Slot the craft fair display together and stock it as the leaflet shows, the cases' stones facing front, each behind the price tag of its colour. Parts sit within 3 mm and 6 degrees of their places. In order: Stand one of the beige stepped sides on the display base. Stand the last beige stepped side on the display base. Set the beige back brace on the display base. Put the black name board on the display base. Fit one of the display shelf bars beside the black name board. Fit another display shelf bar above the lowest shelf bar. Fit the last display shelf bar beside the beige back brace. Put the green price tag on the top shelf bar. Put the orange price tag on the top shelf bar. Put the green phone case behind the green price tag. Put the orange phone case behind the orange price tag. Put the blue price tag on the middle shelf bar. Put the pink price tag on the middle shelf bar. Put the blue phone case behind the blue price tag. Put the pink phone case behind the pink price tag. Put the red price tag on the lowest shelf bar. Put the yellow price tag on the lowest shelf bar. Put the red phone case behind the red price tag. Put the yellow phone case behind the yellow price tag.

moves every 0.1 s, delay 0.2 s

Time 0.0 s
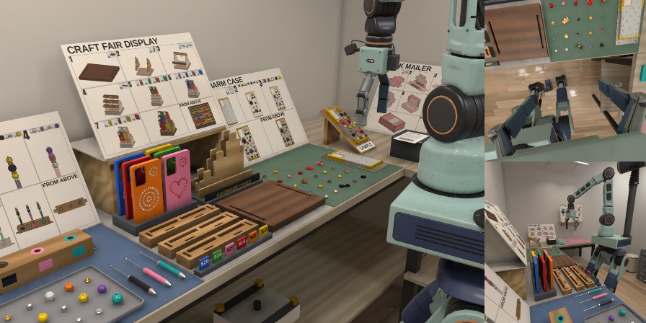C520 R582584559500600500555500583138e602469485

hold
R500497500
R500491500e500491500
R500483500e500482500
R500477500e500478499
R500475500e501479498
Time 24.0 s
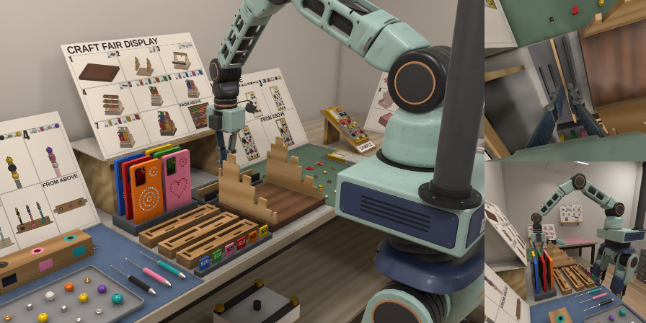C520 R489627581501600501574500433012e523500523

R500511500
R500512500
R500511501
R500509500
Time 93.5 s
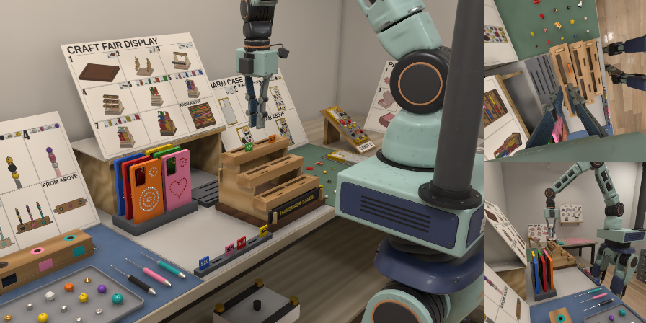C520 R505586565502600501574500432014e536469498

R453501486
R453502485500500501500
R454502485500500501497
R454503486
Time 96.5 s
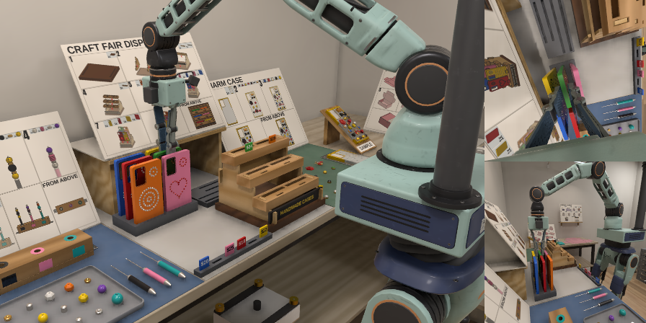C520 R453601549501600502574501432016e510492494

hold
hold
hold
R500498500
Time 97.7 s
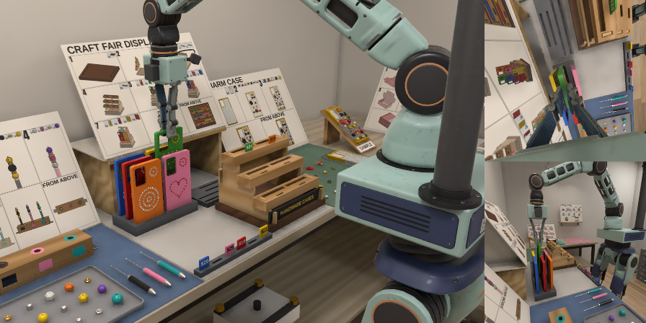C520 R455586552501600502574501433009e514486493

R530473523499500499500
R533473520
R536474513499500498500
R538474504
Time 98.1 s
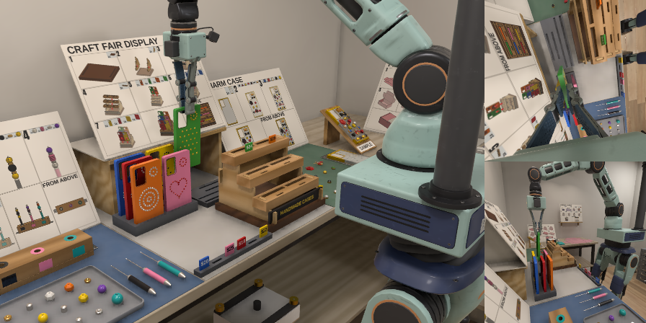C520 R469573563501600501574500432009e523479497

R540475496499500499500
R540477491499500498500
R539480489
R535483487
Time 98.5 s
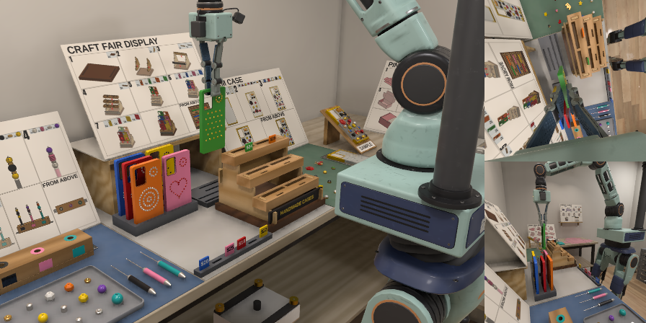C520 R486562562502600500573498432009e534468493

R530487487498500499500
R525491489
R514500494
R504506498500499499500
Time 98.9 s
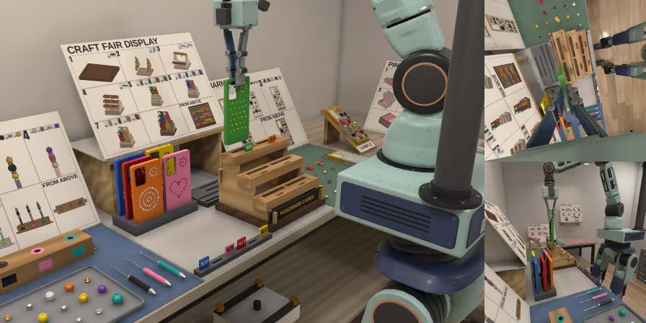C520 R498556557503600498573497432009e542462489

R499508500
R499506500
hold
R500501500
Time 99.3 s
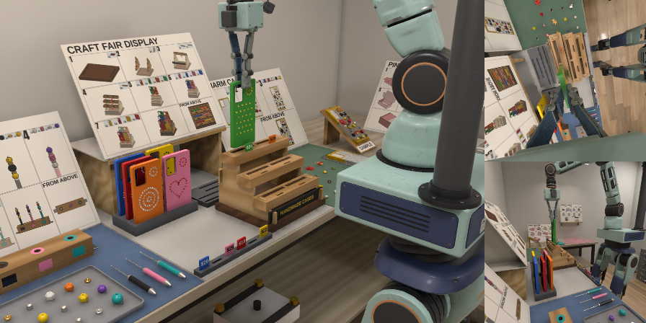C520 R500558556504600498574496433008e544461488

hold
hold
hold
hold
hold
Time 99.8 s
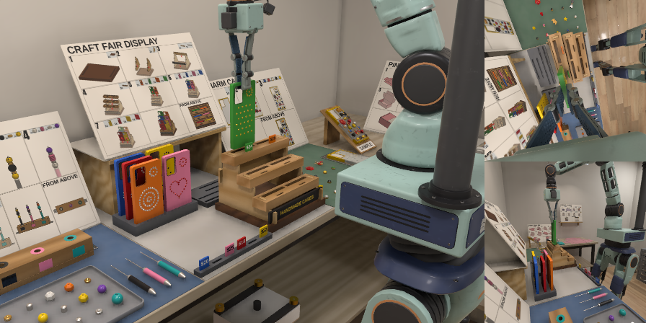C520 R500559556504600498574496433008e544461488

R500501501500501500500
R500502503499501500500
R500503503
R500503501
R500503500
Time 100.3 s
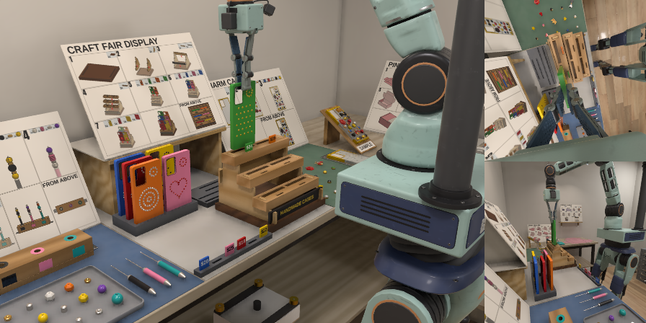C520 R500560557504600497573495432008e543462489

R500503499
R500506500
R500508500
R501509500
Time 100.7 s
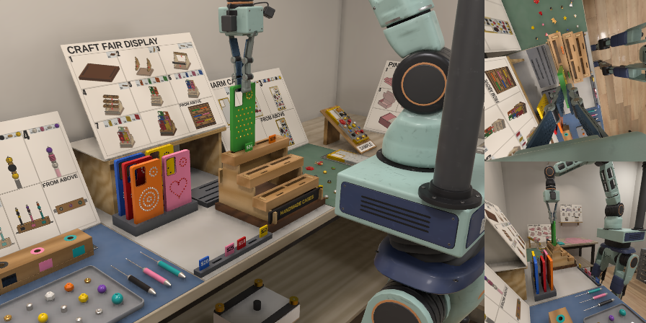C520 R500561557504600497573495432008e543462489

R501509499
R501508499
R500507500
R500504500
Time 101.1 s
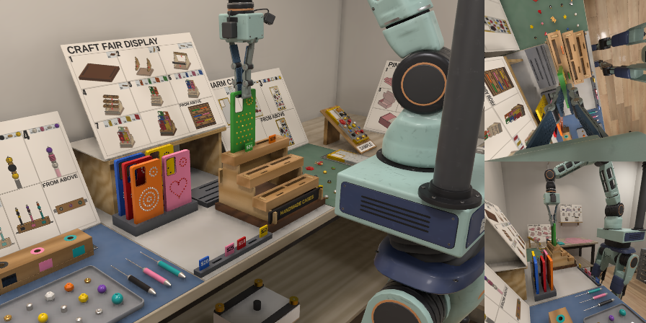C520 R501565557504600498573496432008e542462490

hold
hold
R500502500500500500514
R500502500500500500513
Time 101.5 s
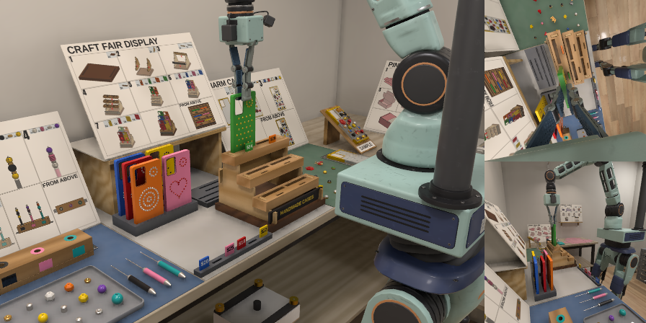C520 R501566557504600498573496432008e542463490

hold
hold
R500497500
R500485500
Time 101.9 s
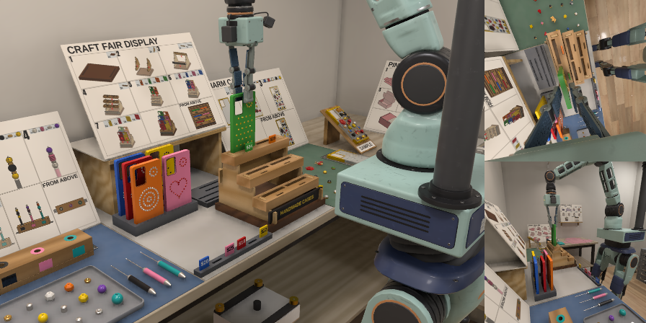C520 R501567557504600498573496432022e541463490

R499474499
R492476494
R482486489
R472497485
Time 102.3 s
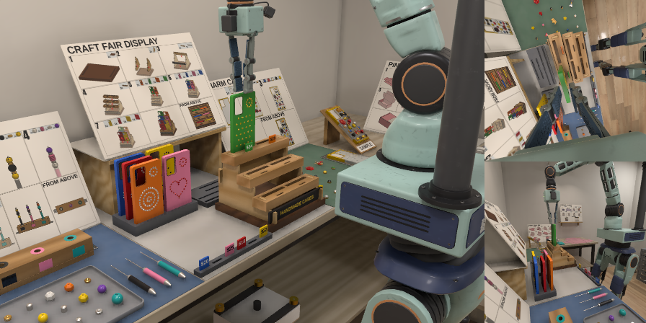C520 R500559556504600498573496432022e543462489

R468504482
R465511480500500501500
R463517480501500501496
R462522480501500501500
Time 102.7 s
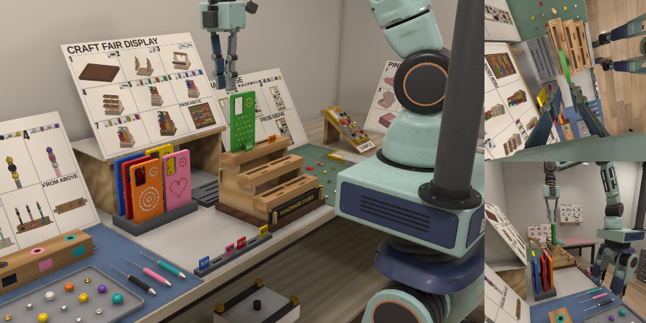C520 R488558550504600498573496432022e540463487

R461525479
R461526479e474516494
R461527480501500502500
R461529480
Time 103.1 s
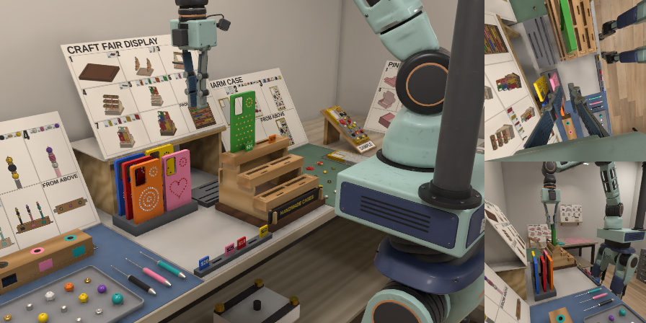C520 R469570540503600499574497432018e528470484

R462529480501500502500
R464528481
R468526483501500502500
R473524486
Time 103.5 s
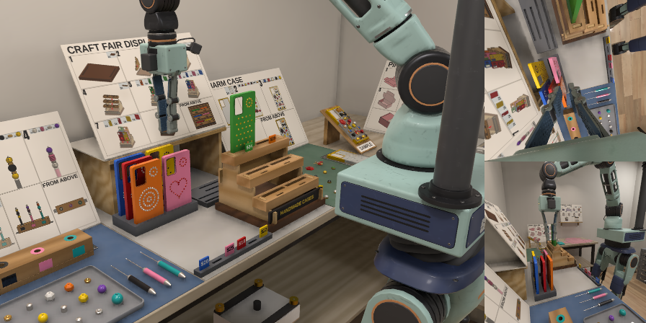C520 R454581532502600500574499432018e519476483

R478522489
R488518494
R496513498
R500507500
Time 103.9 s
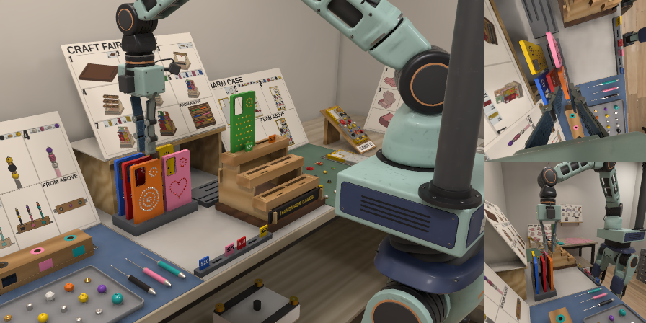C520 R443591526501600501574500432018e511485482

R500504500
R500502500
hold
hold
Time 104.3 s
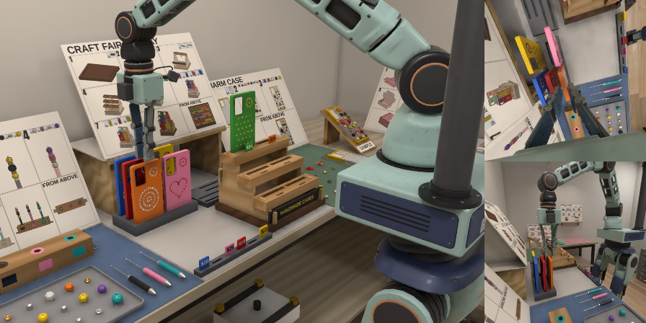C520 R443594526500600501574501432018e510487482

hold
R500503500
R500505500
R500508500500500499500
R500509500
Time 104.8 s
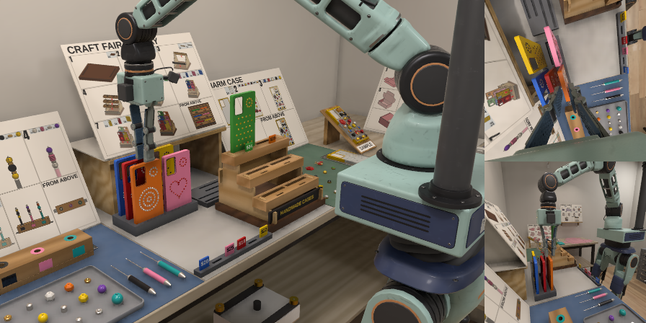C520 R443595526500600501574501432018e509487482

R500511500
R500510500
R500508501
R500504501
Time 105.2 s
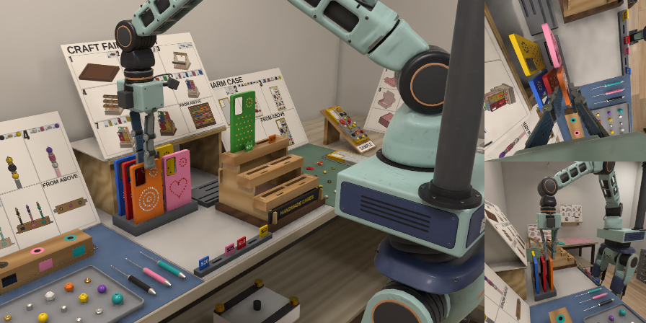C520 R443599526501600501574500432018e508489483

R500502500
hold
R500500500500500500482
hold
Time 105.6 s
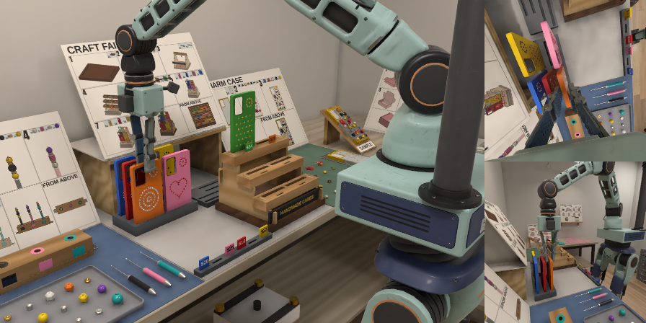C520 R443601526501600501574500432018e507490483

hold
hold
hold
hold
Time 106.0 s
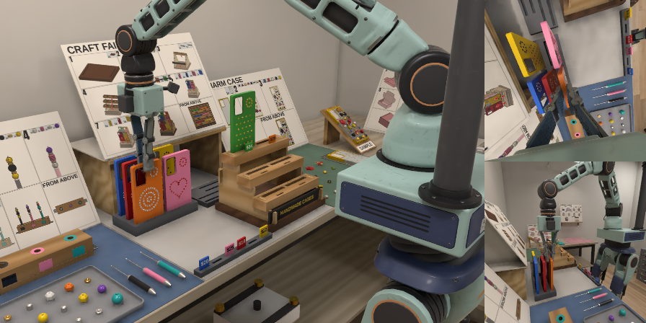C520 R443601526501600501574500433009e507490483

R500495500
R500488500
R500479500
R500473500
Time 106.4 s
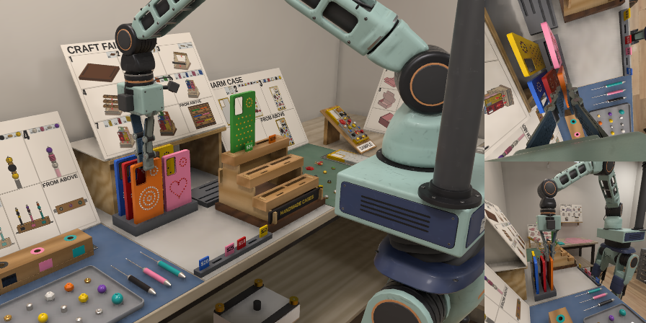C520 R443599526501600501574500433009e508490483

R503471495
R507473487
R514476487
R522479496
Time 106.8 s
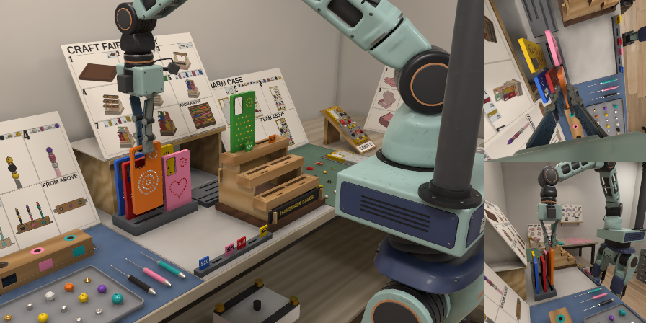C520 R444587524500600501574500432009e513482480

R528480508
R532481519
R535483527
R537484533
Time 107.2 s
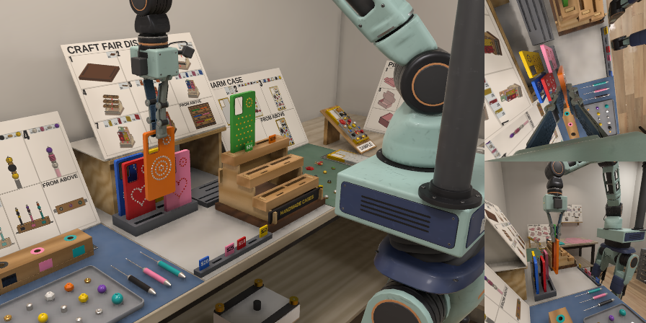C520 R454579525500600501574501432009e519475478

R538484536499500499500
R538484539
R536485539499500499500
R536486538
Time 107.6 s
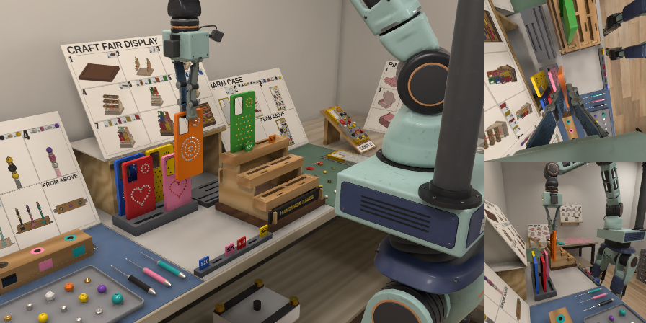C520 R472571542501600500574499432009e530468485

R536486539500500499500
R536486539
R536486538500500499500
R537487537499500499500
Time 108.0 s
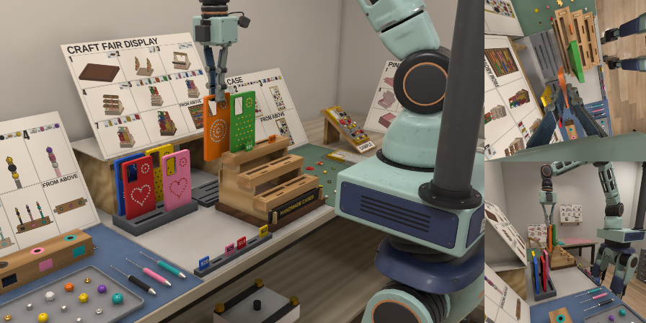C520 R488564558502600499574498432009e536466491

R538487534
R537488531500500499500
R534489523
R530491515500500499500
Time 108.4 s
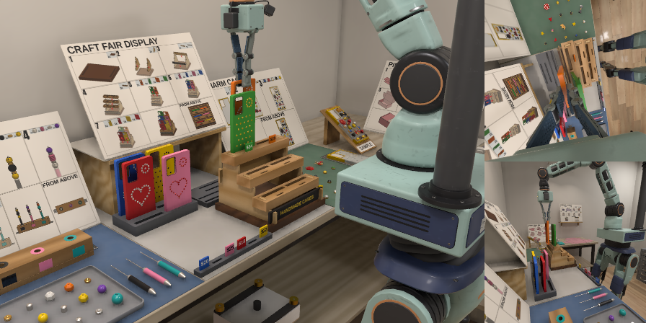C520 R505559573503600498574496432009e540466498

R524493504
R516496493
R509500489
R503505494
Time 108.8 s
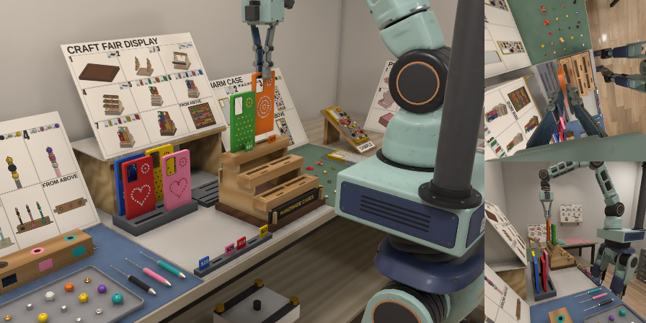C520 R515556576503600498574496432009e544465499

R500508499499500499500
R500507500
R500504500
hold
